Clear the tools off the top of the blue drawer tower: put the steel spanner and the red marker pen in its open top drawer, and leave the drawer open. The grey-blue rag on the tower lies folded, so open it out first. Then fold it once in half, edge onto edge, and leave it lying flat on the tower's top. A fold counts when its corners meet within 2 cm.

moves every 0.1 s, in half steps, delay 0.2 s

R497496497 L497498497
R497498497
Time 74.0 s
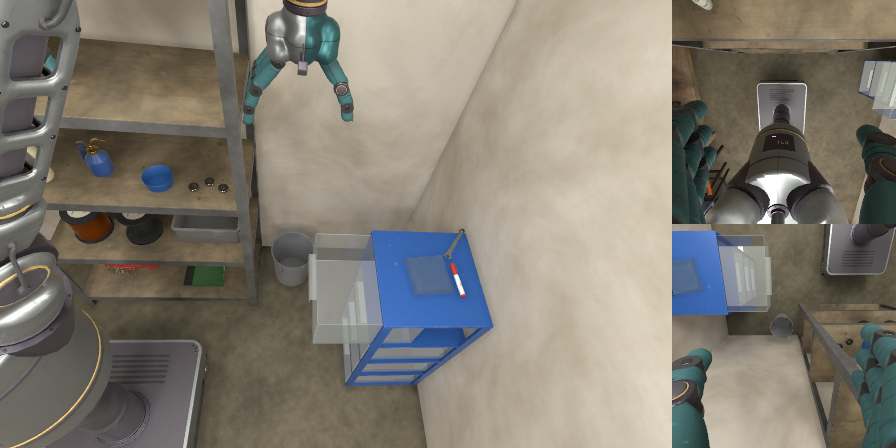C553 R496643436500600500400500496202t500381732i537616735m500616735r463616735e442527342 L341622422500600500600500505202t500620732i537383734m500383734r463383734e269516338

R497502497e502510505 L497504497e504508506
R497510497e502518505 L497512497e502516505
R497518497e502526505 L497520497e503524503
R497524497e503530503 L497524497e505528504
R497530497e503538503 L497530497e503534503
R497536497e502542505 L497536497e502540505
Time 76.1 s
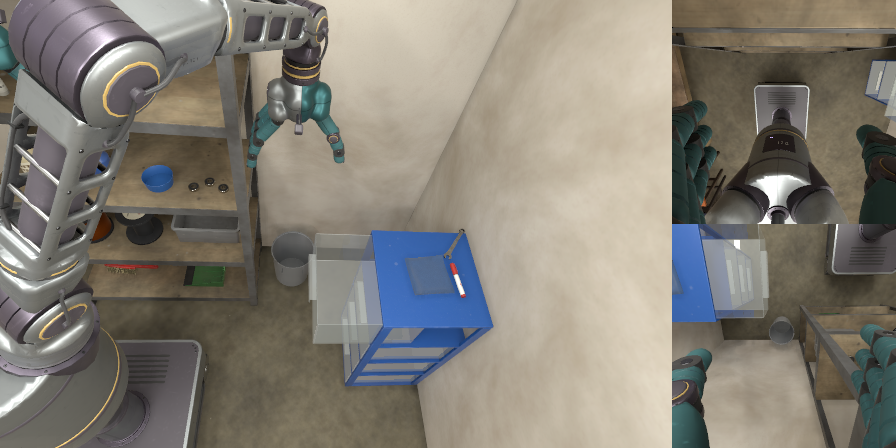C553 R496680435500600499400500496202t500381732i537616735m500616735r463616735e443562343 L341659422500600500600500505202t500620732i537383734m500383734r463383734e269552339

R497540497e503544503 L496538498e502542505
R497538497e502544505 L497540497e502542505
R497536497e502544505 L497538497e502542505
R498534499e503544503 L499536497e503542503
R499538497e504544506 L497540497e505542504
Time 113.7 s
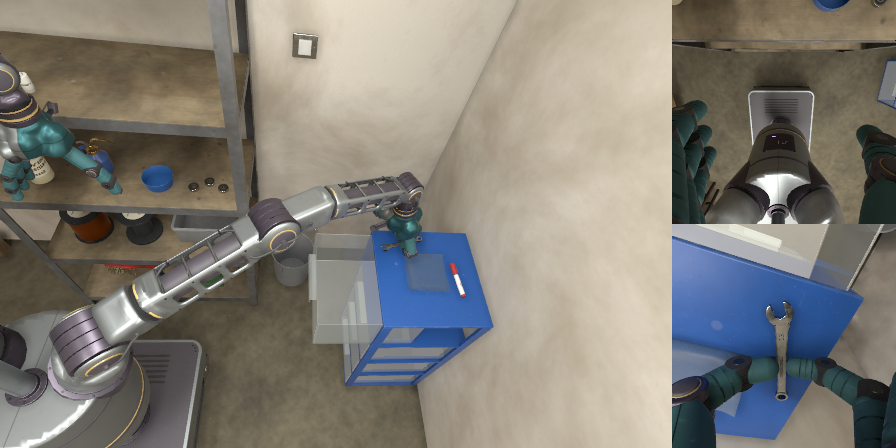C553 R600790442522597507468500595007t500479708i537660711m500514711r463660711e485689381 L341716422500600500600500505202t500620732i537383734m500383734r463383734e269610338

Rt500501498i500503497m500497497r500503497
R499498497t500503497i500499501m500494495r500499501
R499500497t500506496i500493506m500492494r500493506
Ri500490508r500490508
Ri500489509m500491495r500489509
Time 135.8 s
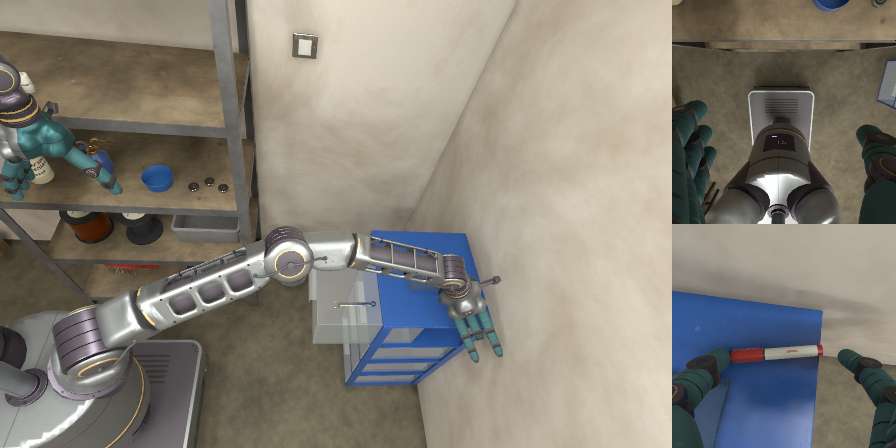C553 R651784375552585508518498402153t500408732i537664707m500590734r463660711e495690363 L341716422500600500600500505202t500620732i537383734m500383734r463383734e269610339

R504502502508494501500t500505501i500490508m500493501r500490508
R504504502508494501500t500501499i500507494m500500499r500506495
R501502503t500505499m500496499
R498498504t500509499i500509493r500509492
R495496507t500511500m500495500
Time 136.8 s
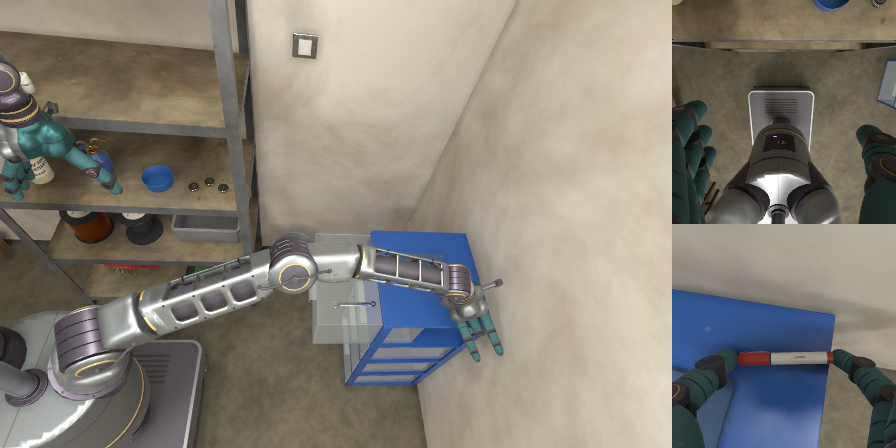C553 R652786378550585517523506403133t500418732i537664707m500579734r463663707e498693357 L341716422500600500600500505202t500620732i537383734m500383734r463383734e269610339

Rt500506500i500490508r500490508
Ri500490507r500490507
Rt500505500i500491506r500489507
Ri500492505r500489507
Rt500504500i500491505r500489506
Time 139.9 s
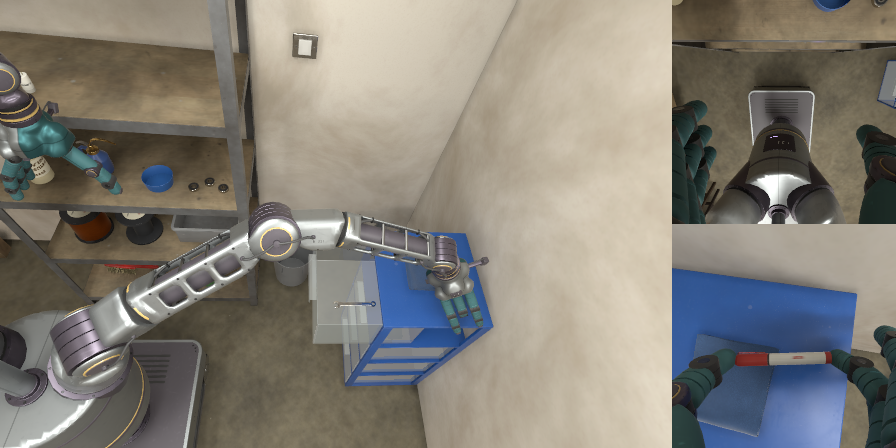C553 R634774390546587515522505402131t500417732i537631728m500576734r463632729e487675368 L341716422500600500600500505202t500620732i537383734m500383734r463383734e269609339

R411482531493504517500
R407482530494504519500
R401486528494504519500 L499496497
R399490522494504519500
R397494522494504519500
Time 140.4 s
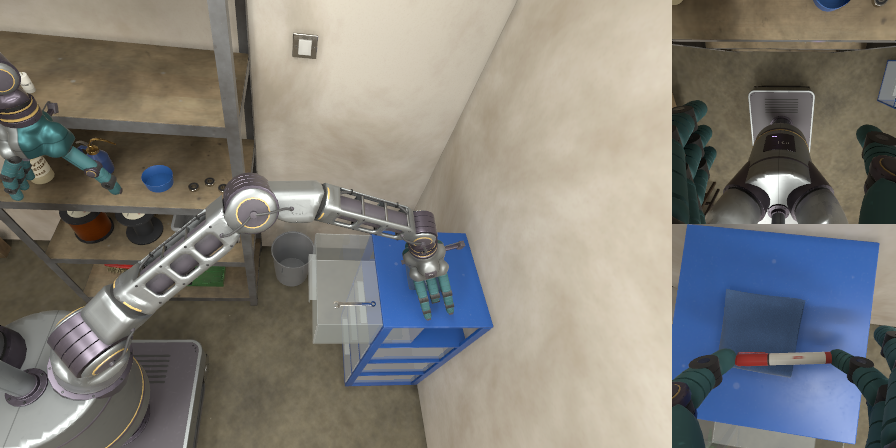C553 R610771399536593510517504402131t500417732i537631728m500576734r463632729e473662377 L341716422500600500600500505202t500620732i537383734m500383734r463383734e269609339

R400494520496504520500
R398494520496504520500
R399494518494504519500
R398496520494504519500
R401500519496504520500e470492520 L496498498
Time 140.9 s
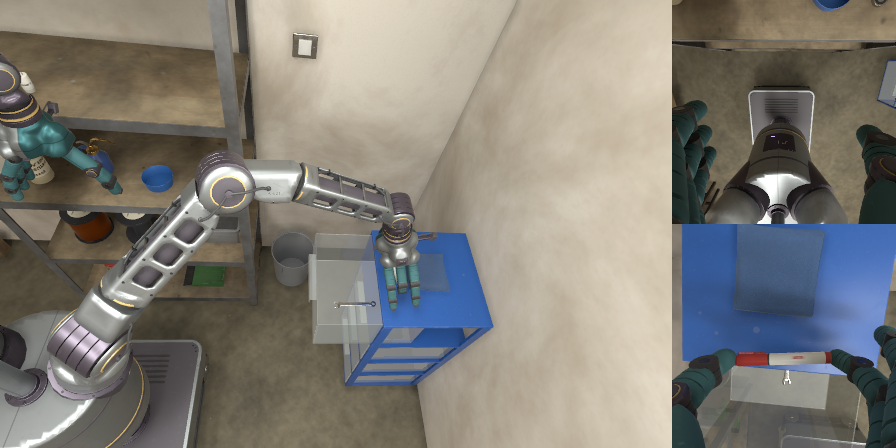C553 R583770404523597506512503401131t500417732i537631728m500576734r463632729e460651380 L341715422500600500600500505202t500620732i537383734m500383734r463383734e269609339

R402510515496504520500
R406522512497504518500
R410532507497502518500
R414540503497502516500
R421548501497502516500
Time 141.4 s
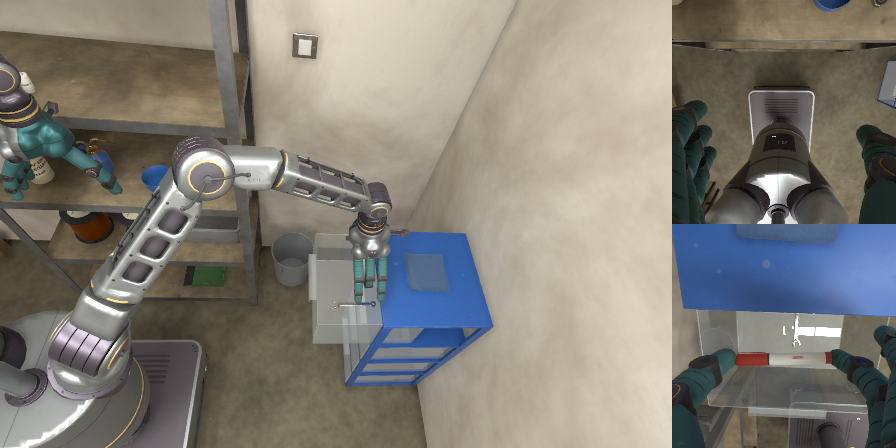C553 R558774409510599503507503400131t500417732i537631728m500576734r463632729e450644383 L341716422500600500600500505202t500620732i537383734m500383734r463383734e269610339

R428556502498502514500
R444568500499502513500
R460576498498502510500
R479586498499500508500
R487590499
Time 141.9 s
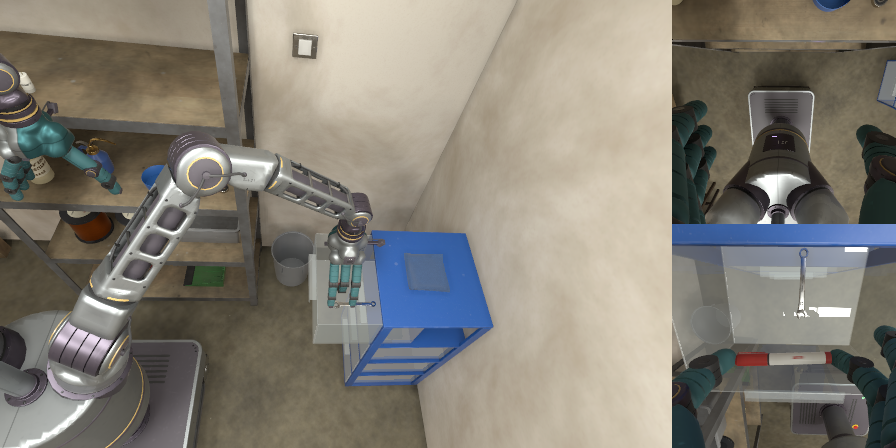C553 R539793410498600501505501400131t500417732i537631728m500576734r463632729e449647387 L341716422500600500600500505202t500620732i537383734m500383734r463383734e269610339

R493594497500500504500
R495592496
R495586496501500503500
R494576498
R497560497503500499500
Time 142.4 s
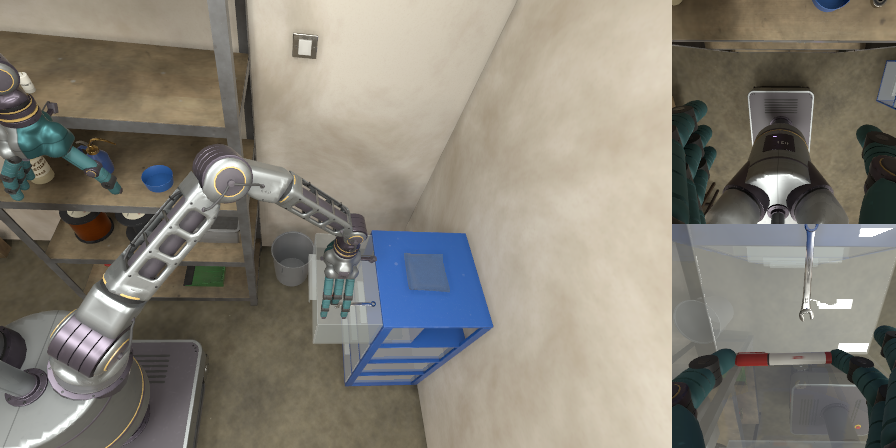C553 R537817410493600500505500400131t500417732i537631728m500576734r463632729e456659394 L341716422501600500600499505202t500620732i537383734m500383734r463383734e269610338

R496548498
R499542497
R498540499
R498524499
hold
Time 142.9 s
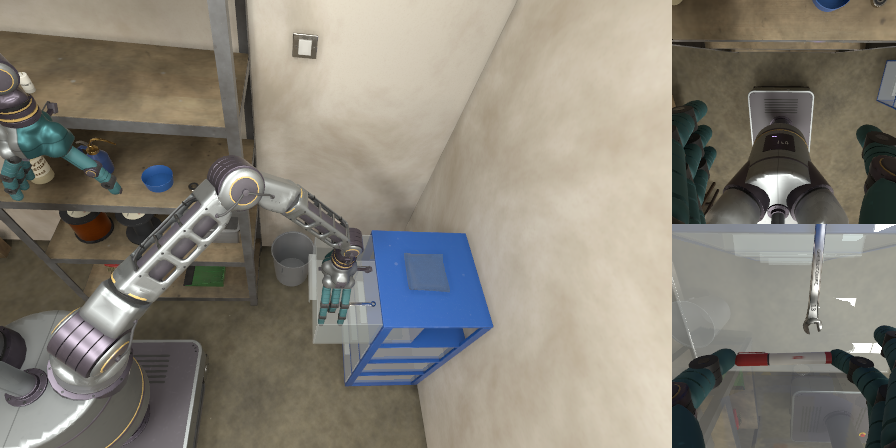C553 R537833410492600501505501400131t500417732i537631728m500576734r463632729e462670397 L341716422501600500600499505202t500620732i537383734m500383734r463383734e269610338

hold
hold
hold
hold
R500498500
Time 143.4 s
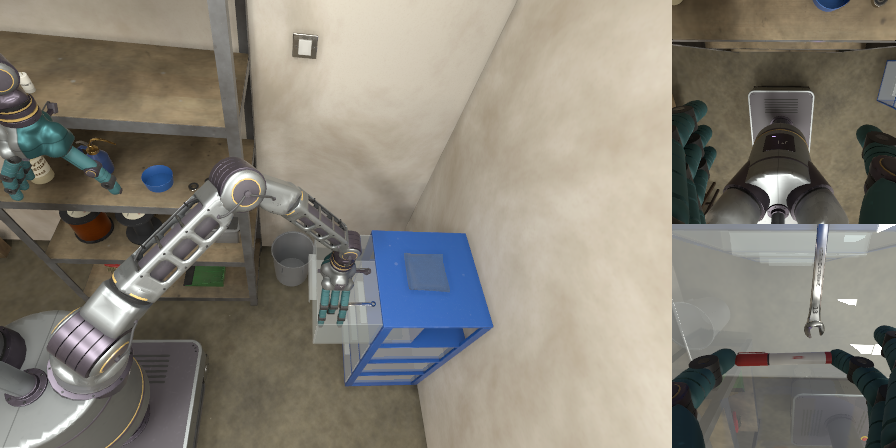C553 R536835410492600501505501400131t500417732i537631728m500576734r463632729e463672397 L341716422500600500600500505202t500620732i537383734m500383734r463383734e269610338

R500498500
R500498500
hold
hold
hold
R499498497
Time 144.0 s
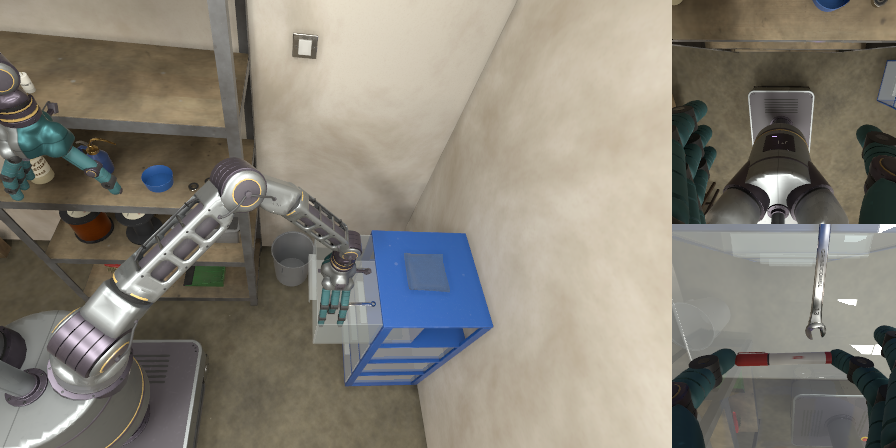C553 R537836410492600501505501400131t500417732i537631728m500576734r463632729e463672397 L341716422500600500600500505202t500620732i537383734m500383734r463383734e269610338

R499504497
R498506499
R498506499
R499506497
R499508497503502499500
R498496499500500500500
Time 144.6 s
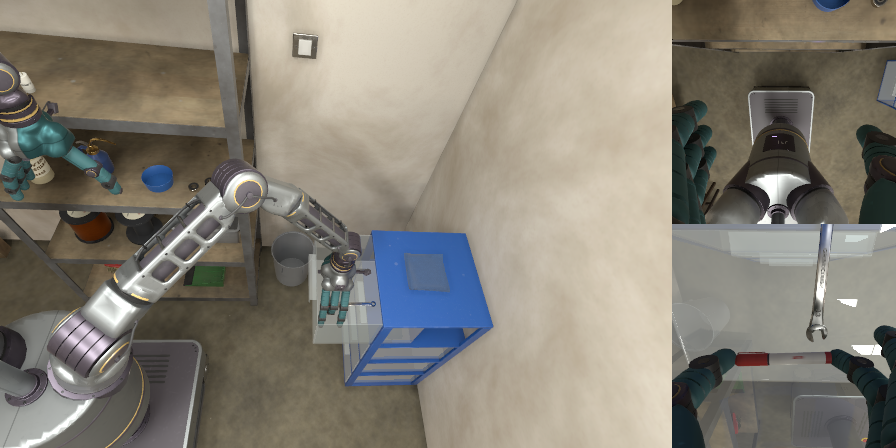C553 R537838410492600501505501400131t500417732i537631728m500576734r463632729e463673398 L341716422500600500600500505202t500620732i537383734m500383734r463383734e269610338

hold
R498496499503500499500
hold
hold
R498496499
